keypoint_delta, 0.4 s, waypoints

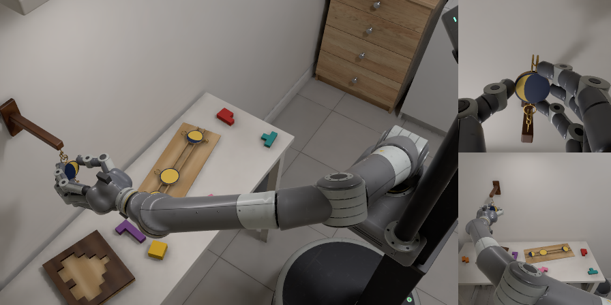R -362 994 729, -82 18 54, -54 5 -84, 48, tips 0 -39 176, 30 11 178, 0 32 177, -30 13 179. Base. Camera 1434, 2 78 63, 100 -2 0

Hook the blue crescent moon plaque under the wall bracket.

R496522503488464490504464514t500509498i500494498m500499500r500494498 B500500500
